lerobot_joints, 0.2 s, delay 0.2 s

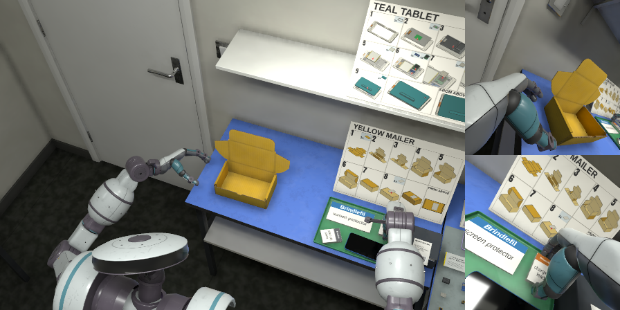R joints 78 80 -39 92 74 -58 14, 750 -631 832, 0 0 -100, 100 -6 0, 71, tips 21 13 153, 30 104 155, 6 104 154. L joints 59 39 -15 112 74 -52 51, 755 122 870, 0 -91 -42, -100 0 0, 100, tips 21 2 153, 30 -118 155, 6 -118 154. Torso joints 282. Base. Camera -277 -493 2487, 56 25 -79, 34 -94 -6
{"right_j1.pos": 77.8, "right_j2.pos": 79.7, "right_j3.pos": -38.5, "right_j4.pos": 92.4, "right_j5.pos": 73.8, "right_j6.pos": -57.8, "right_j7.pos": 14.4, "right_grip.pos": 60, "right_thumb_x.pos": 21.4, "right_thumb_y.pos": 12.6, "right_thumb_z.pos": 153.4, "right_index_x.pos": 29.5, "right_index_y.pos": 103.7, "right_index_z.pos": 154.6, "right_middle_x.pos": 5.8, "right_middle_y.pos": 104.2, "right_middle_z.pos": 154.4, "left_j1.pos": 58.9, "left_j2.pos": 38.7, "left_j3.pos": -15.3, "left_j4.pos": 112.4, "left_j5.pos": 73.9, "left_j6.pos": -52.5, "left_j7.pos": 50.8, "left_grip.pos": 84, "left_thumb_x.pos": 20.9, "left_thumb_y.pos": 1.9, "left_thumb_z.pos": 153.4, "left_index_x.pos": 30.1, "left_index_y.pos": -117.9, "left_index_z.pos": 154.7, "left_middle_x.pos": 5.6, "left_middle_y.pos": -118.2, "left_middle_z.pos": 154.2, "t1.pos": 282.3, "forward.pos": 0.0, "left.pos": 0.0, "turn_left.pos": 0.0}

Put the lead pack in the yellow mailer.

{"right_j1.pos": 79.2, "right_j2.pos": 79.5, "right_j3.pos": -37.7, "right_j4.pos": 93.4, "right_j5.pos": 73.6, "right_j6.pos": -60.3, "right_j7.pos": 15.0, "right_grip.pos": 47, "right_thumb_x.pos": 22.4, "right_thumb_y.pos": 25.2, "right_thumb_z.pos": 153.1, "right_index_x.pos": 29.5, "right_index_y.pos": 95.0, "right_index_z.pos": 154.5, "right_middle_x.pos": 5.8, "right_middle_y.pos": 100.1, "right_middle_z.pos": 153.8, "left_j1.pos": 58.9, "left_j2.pos": 38.7, "left_j3.pos": -15.2, "left_j4.pos": 112.4, "left_j5.pos": 73.9, "left_j6.pos": -52.5, "left_j7.pos": 50.7, "left_grip.pos": 83, "left_thumb_x.pos": 21.0, "left_thumb_y.pos": 1.8, "left_thumb_z.pos": 153.4, "left_index_x.pos": 30.1, "left_index_y.pos": -118.1, "left_index_z.pos": 154.6, "left_middle_x.pos": 5.7, "left_middle_y.pos": -118.2, "left_middle_z.pos": 154.2, "t1.pos": 282.3, "forward.pos": 0.0, "left.pos": -0.1, "turn_left.pos": 0.0}
